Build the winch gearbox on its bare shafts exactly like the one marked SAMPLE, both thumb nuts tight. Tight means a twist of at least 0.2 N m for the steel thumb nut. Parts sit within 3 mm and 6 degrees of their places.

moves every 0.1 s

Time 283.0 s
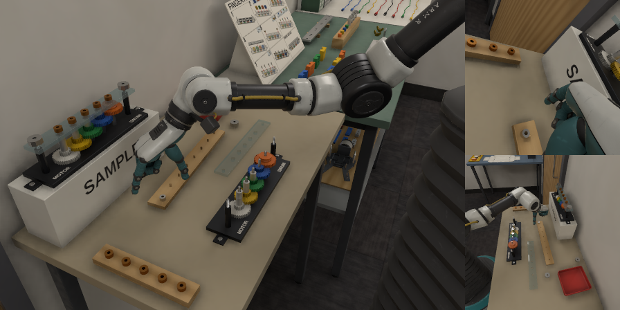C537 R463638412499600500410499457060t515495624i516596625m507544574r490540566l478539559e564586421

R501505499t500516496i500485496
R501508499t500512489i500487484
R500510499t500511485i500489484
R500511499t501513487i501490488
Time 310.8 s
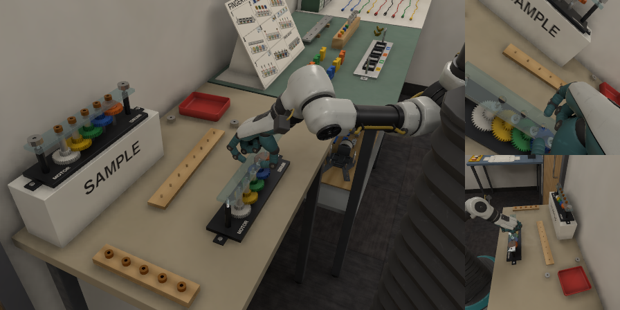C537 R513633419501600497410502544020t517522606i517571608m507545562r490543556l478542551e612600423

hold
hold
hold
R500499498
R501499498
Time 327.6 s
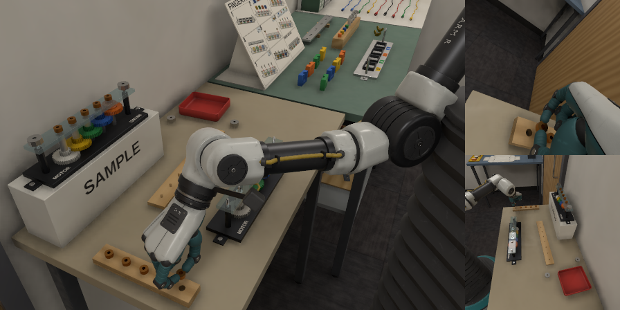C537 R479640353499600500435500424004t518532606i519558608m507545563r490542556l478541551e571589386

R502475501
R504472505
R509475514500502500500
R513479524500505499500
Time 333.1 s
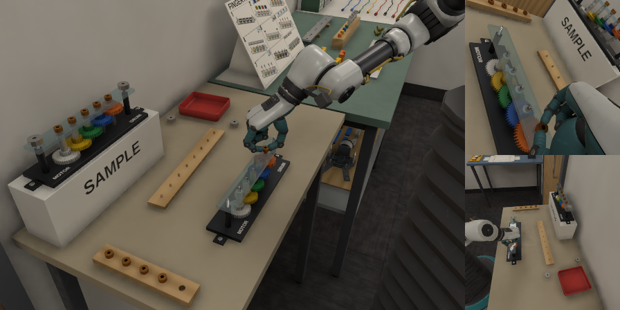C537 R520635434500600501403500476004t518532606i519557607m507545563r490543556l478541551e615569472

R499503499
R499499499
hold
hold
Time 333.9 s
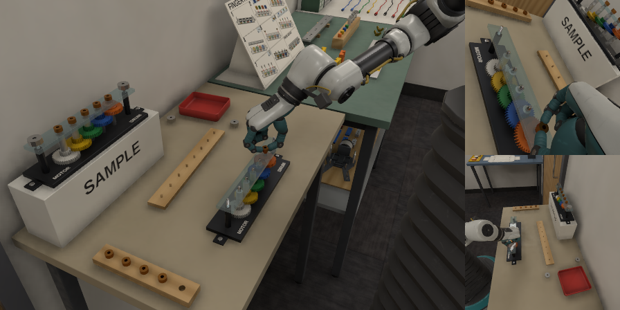C537 R520635434500600501403500477004t517532607i519557607m507545563r490543556l478541551e615569472

R500499500
R501499500
R501500499
R501501499
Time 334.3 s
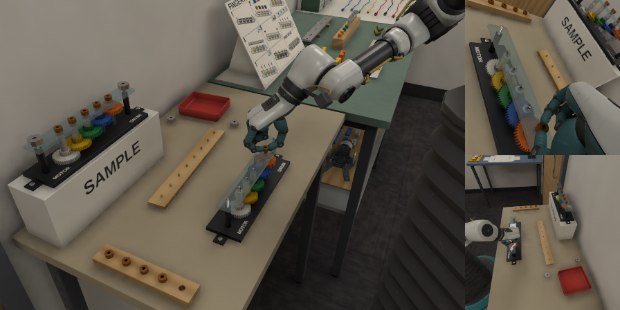C537 R520635435500600501403500476004t517532607i519557607m507545563r490543556l478541551e615569473

R501502499
hold
R500503500
R500503500
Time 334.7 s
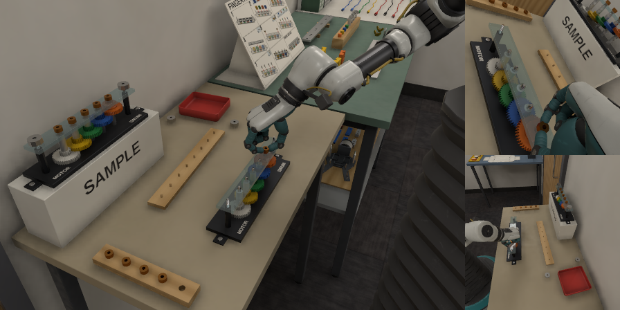C537 R520636435500600501403500477004t517532607i519557607m507545563r490543556l478541551e615569472

R500503499
R500502499
R500502499
R500499499
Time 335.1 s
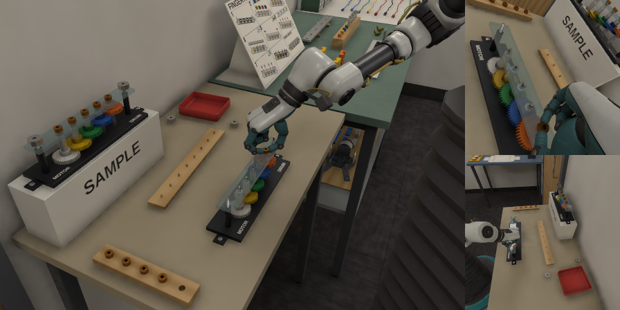C537 R520636435499600501403500476004t516532606i519557607m507545563r490543556l478541551e616570471

hold
hold
hold
hold
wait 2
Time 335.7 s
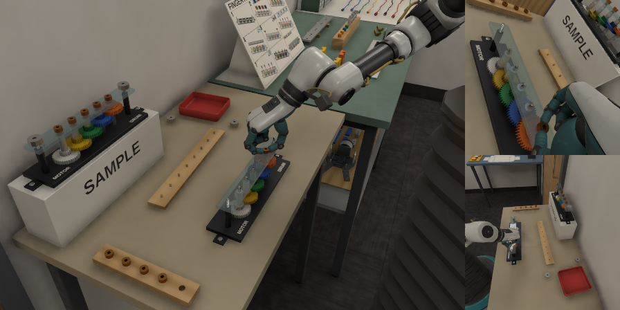C537 R520636435500600501403500477004t516532607i519557607m507545563r490543556l478541551e616570472

R499501499
hold
R500502499
hold
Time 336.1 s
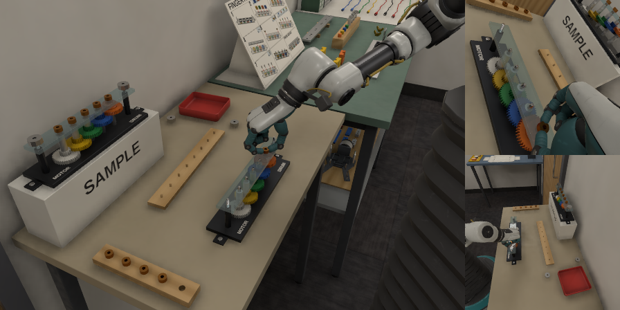C537 R520636435499600501403500476003t516532606i519557607m507545563r490543556l478541551e616571471

hold
Rt501501499
hold
hold
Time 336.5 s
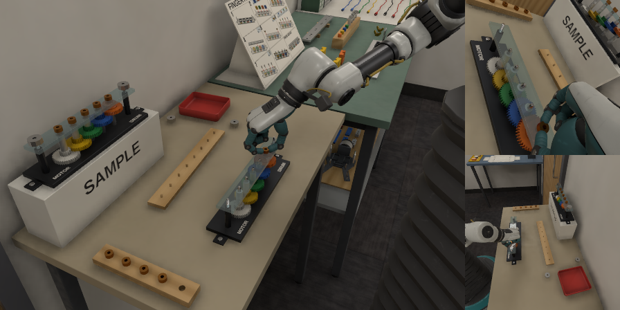C537 R520636435499600501403500476004t517532606i519557607m507545563r490543556l478541551e616571471

R500502499
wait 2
R500501499i501497499
R500500499t500501500i500499500
R500499499t500498500i500501500
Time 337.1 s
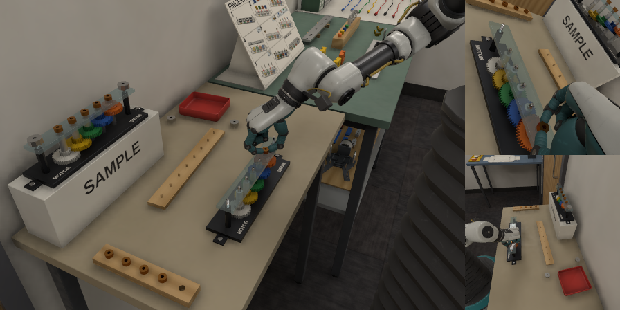C537 R520636435500600501403500476004t517532606i519557607m507545563r490543556l478541551e616570471

Rt499496502i499503500
R500499499t499493500i499508500m500500501r500499501l500500501
Rt500493500i499510500m500499505r500498503l500499503
Rt501493500i499507501m500498507r500497504
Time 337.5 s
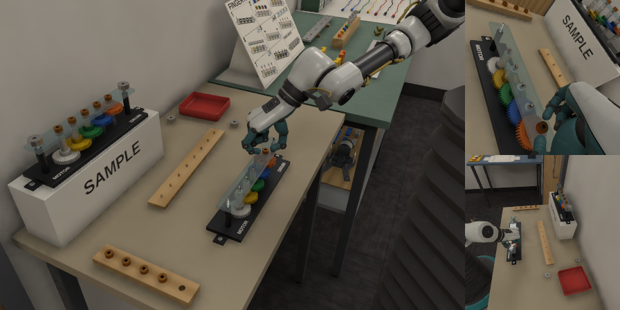C537 R520636435500600501403500477015t516525606i518566607m507544566r490542558l478541553e616570472

Rm500498508r500499506l501498505
Rt501499500m500500507r500499507l501499506
R499494499t500503500i500498500m500501504r500500505
R499485499t500506499i500496499m500501498r500501500l500501500
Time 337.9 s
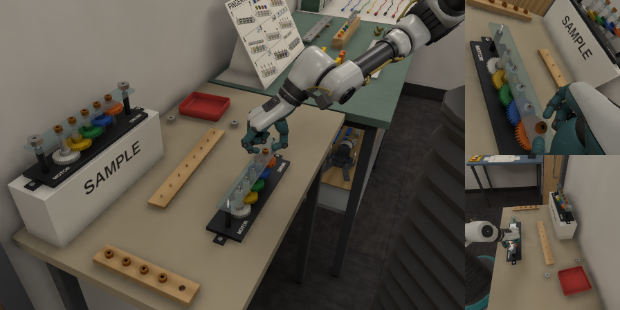C537 R520635435500600501403500477015t517524606i517566607m507543573r490540565l479539559e615569472

R495479493m500500497r500500497l500500497
R491480485t500501500i500502500m499500501r500500501l500500501
R485486476r500500502l500500502
R482493470500498500500m500500503r500500502l500500502
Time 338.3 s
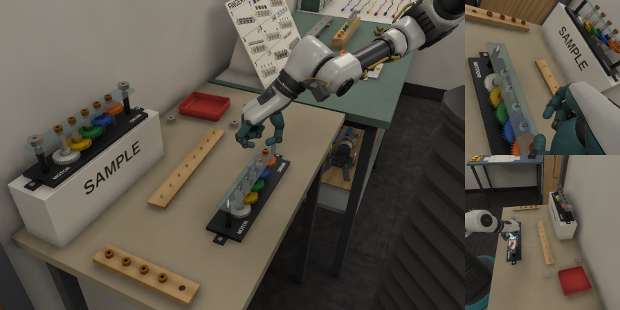C537 R516628428500600500403500476013t517527606i518567607m506543573r490541565l479540559e612571471

R480498466500496500500r500500501l500500501
R477499465500494499500
R475499463500493499500
R475499461500492500500
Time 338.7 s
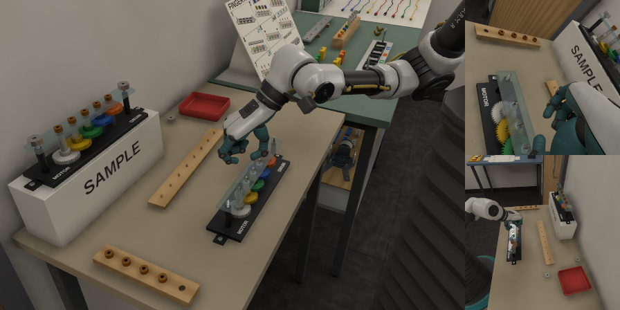C537 R506628414501600500405501468014t517526606i518567607m506543574r490540566l479539559e606591447

R475500459500492500500
R474500459500492500500
R473499459500492500500
R473499459500492500500
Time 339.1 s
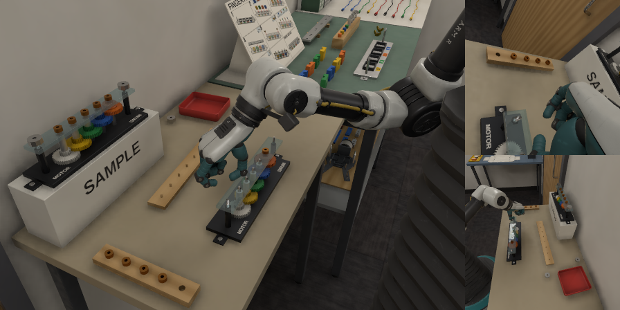C537 R495629397501600500410501457014t517526606i518567607m506543574r490540566l479539559e594599423

R473498459500492501500
R473498458500492501500
R474499459500493500500
R475500459500493500500
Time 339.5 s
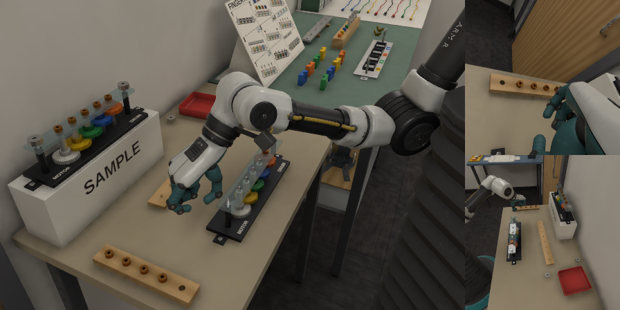C537 R485629382501600500415501448014t517526606i518567607m506543574r490540566l479539559e581597404

R477504461500493500500
R478509463500495501500
R479514467
R482517470
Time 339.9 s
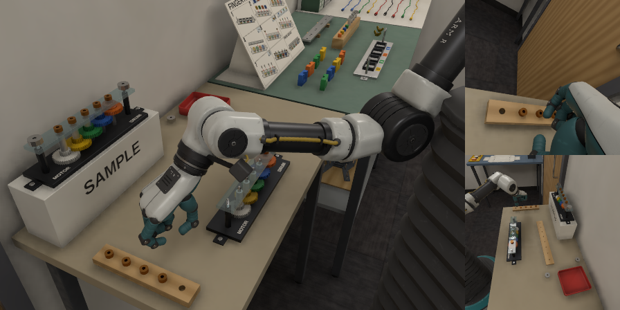C537 R474634365501600500419501442014t517526606i518567607m506543574r490540566l479539559e571591392

R485518475
R488519480
R492521487
R497522493
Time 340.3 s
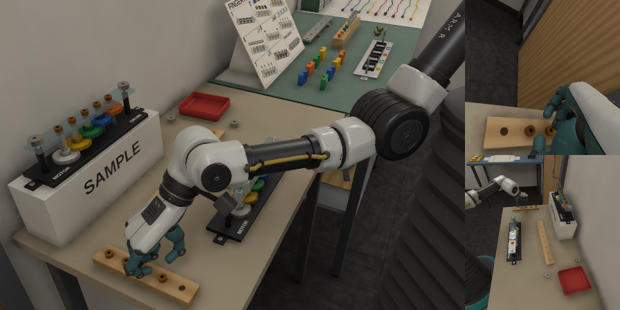C537 R469643358501600501419501442014t517526606i518567607m506543574r490540566l479539559e565586386

R500517497
hold
hold
hold
hold
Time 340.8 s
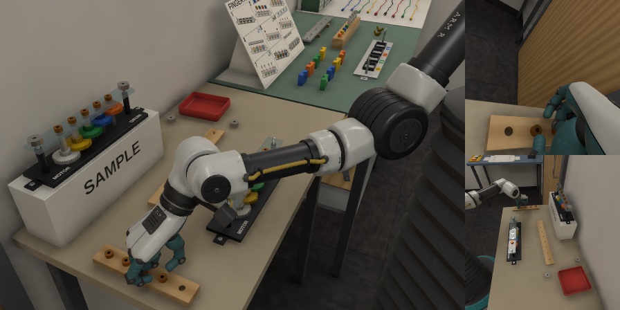C537 R469646358500600500418500442014t517526606i518567607m506543574r490540566l479539559e565585386

hold
R502498500
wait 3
R502500500
R502501501
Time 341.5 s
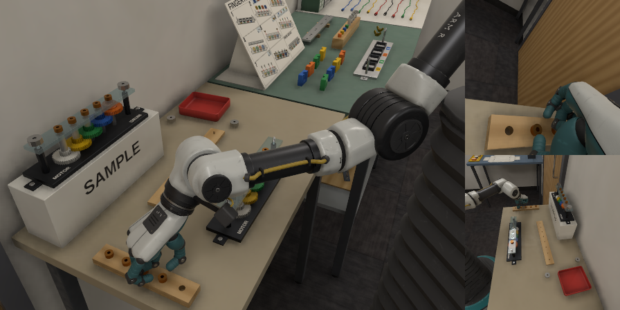C537 R469646358500600500418500442014t517526606i518567607m506543574r490540566l479539559e565586386

R503502501
R503502500
R502503500499499500500
R501503499
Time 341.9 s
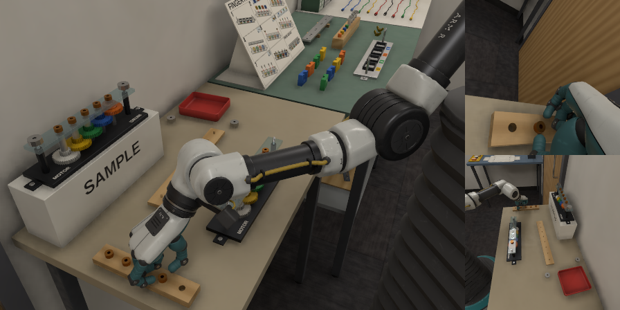C537 R470648358501600500419500442014t517526606i518567607m506543574r490540566l479539559e565586387

R500502500
R501501499
R501501499
R501501499
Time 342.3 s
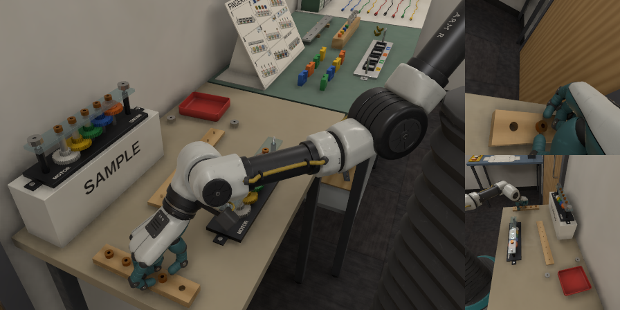C537 R470650358501600499419500442014t517526606i518567607m506543574r490540566l479539559e565586387

hold
R501500499i500500501
R501501499
R501498499t500501500
Ri499501501
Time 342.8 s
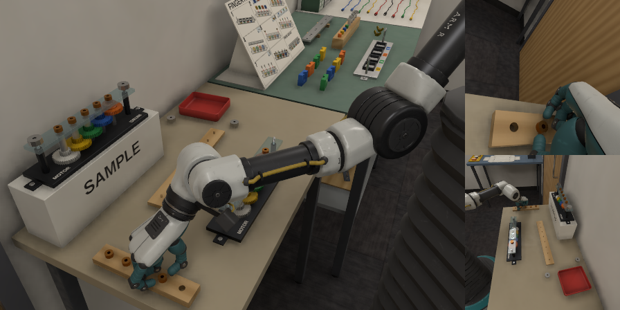C537 R470650358500600499419500442013t517527606i518567608m507543574r490540566l479539559e564585387

hold
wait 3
R501499500t500505500i500496501
hold
Ri500495500
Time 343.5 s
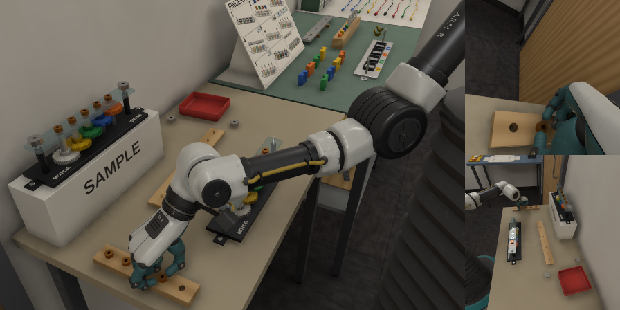C537 R470650358500600499419500442007t517531606i518564608m507543574r490540566l479539559e564585387

Ri501495500
Ri501495500
Rt500501500i500495500
Rt500499500i500499500
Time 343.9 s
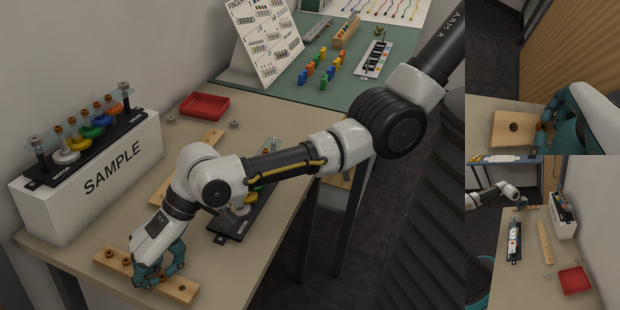C537 R470650358500600499419500442004t517532607i518559608m507543574r490540566l479539559e564585387

Rt501501499i500498499m500500499
Rt501504498i501497498m500500497r500500497l500500497
Rt501504498l501500497
Rt500504498i501495498m500500497
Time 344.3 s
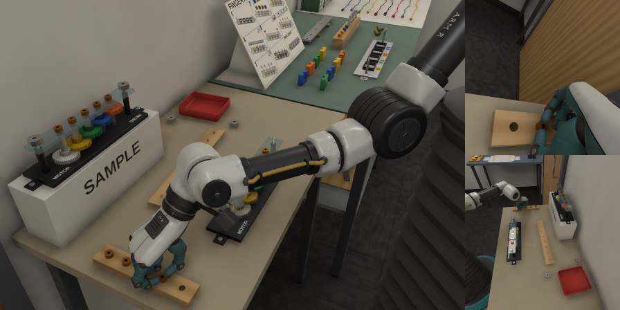C537 R470650358500600499419500442003t518533606i519559607m507543571r490540563l479539557e564586387

Rm500500497r500500497l501501498
R502499499m500500497l500500498
R502500499t500503499m500500497r500500497l500500498
R501501499m500500497r500500497l500500498
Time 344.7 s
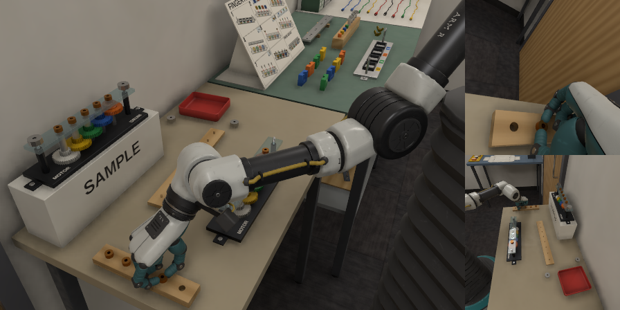C537 R470650358500600499419500442003t518533606i518559607m507543568r490540560l479540555e565586387

R501502499
Rm500500497r500501497l500501498
R502502500
hold
R502503500m500501498r499501499l500501499
hold
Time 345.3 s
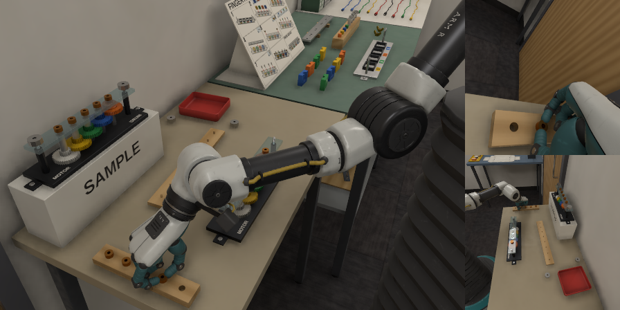C537 R470650358500600499419499442003t518533606i519559607m507544564r490541557l479541552e564585387

hold
R502500500m500501499r500501499
R502497500
R501491499
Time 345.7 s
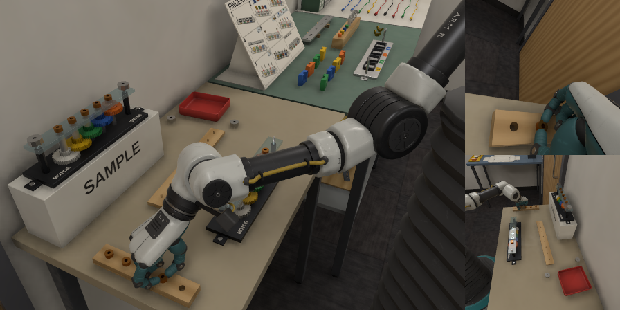C537 R470650358500600499419500442003t518533606i518559608m507545562r490542556l478542551e565586387

R501483498
R501475498
R503471499
R503467501501501500500
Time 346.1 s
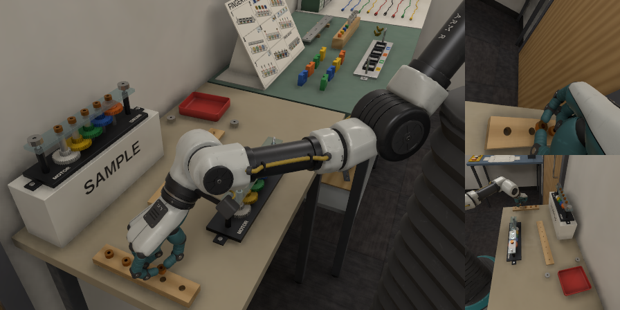C537 R470642358500600499419500442004t518533606i518559608m507545562r490542556l478542551e566587386

R506465504501503500500
R511469513500504500500
R518475523500505500500
R522484532500506500500
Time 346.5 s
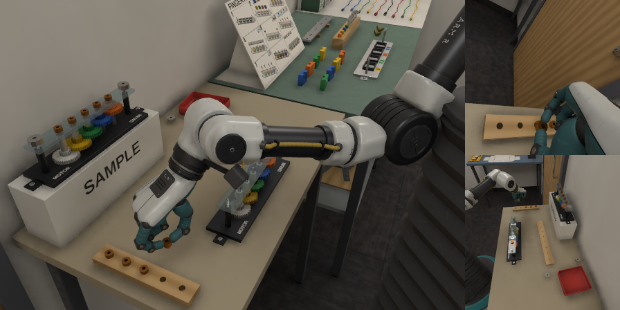C537 R474630363500600500416500446003t518533606i518559608m507545562r490542556l478542551e571590388

R525491537500506500500
R526498540500507499500
R527500541501507499500
R528500541501507499500
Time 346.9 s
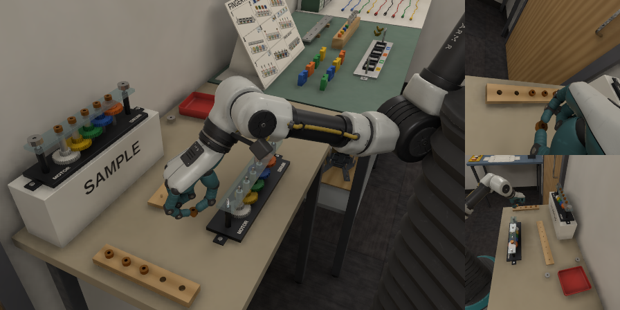C537 R485628379500600500411500455003t518533606i518559608m507545562r490542556l478542551e582597400

R528498541501507500500
R528498541500507500500
R528498540500506500500
R528498540500506500500
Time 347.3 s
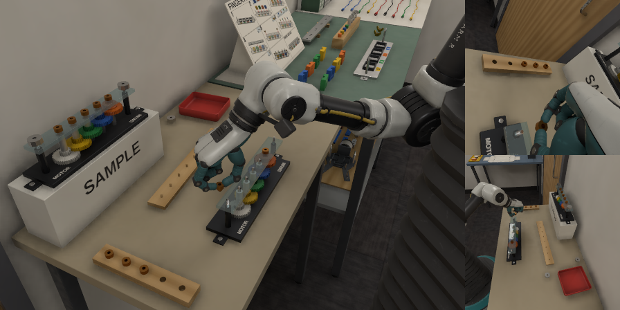C537 R496628397500600500407500464003t518533606i518559608m507545562r490542556l478542551e594599418

R527498539501507500500
R526498537501507499500
R525498535500506499500
R522498532500505500500
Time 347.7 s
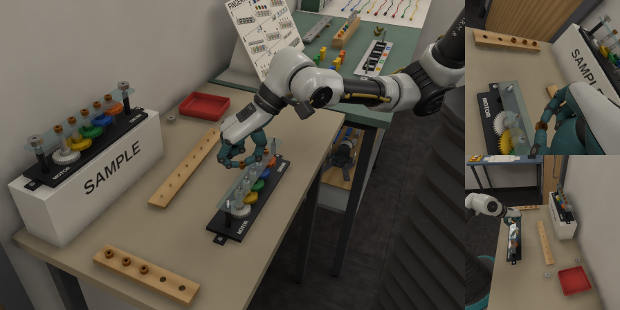C537 R507627413500600501404500473003t518533606i518559608m507545562r490542556l478542551e605594441

R521500529500505500500
R519501525
R516501522
R511505515
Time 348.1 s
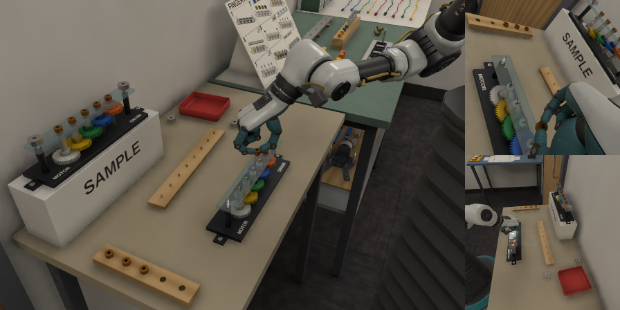C537 R515628424500600501403500477003t518533606i518559608m507545562r490542556l478542551e612581461

R506510507
R502510502
R501506500
R500502499
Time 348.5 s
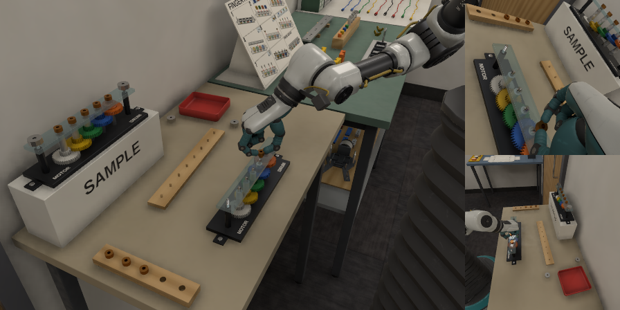C537 R517631427500600501403500477003t518533606i518559608m507545562r490542556l478542551e614579463

hold
hold
hold
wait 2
R499499498
